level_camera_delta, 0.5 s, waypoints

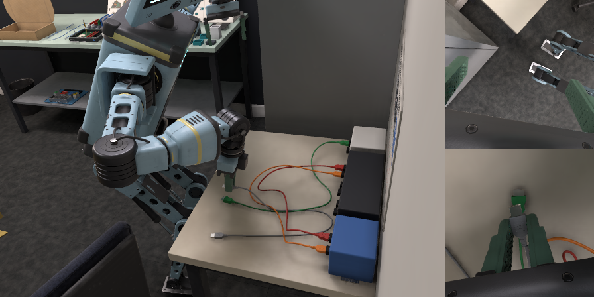R -64 753 909, -13 99 4, 31 0 95, 17. L -41 496 1394, 6 95 -32, -99 0 -17, 110. Base. Camera 819, -6 56 82, 99 11 0

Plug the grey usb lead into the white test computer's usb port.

R551491572500581498483 L500500500 B500500500
